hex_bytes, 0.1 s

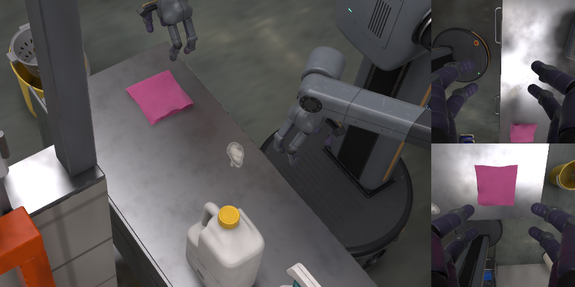R -25 1396 1295, -3 100 3, -57 -4 82, 90, tips 22 -55 176, 22 54 176, -22 54 176, -22 -55 176. L 314 1399 975, 2 100 -3, -81 0 -58, 89, tips 22 54 176, 22 -54 176, -22 -54 176, -22 55 176. Camera 2453, 6 82 57, 100 -7 0

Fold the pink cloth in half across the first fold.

7CF82E7CA8267FA7FD57D8007EB8008008158008008158008007EA80080080080080080080067F800800800800800800800800800800800800
